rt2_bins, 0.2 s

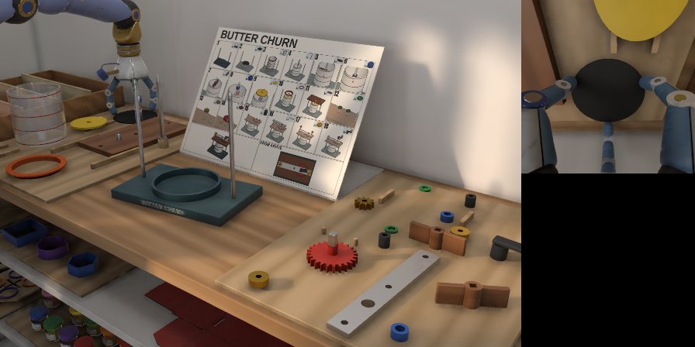R 707 65 27, 0 0 -100, 50 87 0, 101, tips 0 -59 147, 51 29 147, -50 29 147. Base. Camera -223 -1147 475, 71 59 -39, 64 -77 -1

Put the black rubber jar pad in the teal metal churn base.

0 128 128 126 128 128 128 73 128 128 128 128 128 128 128 128 128 128 128 128
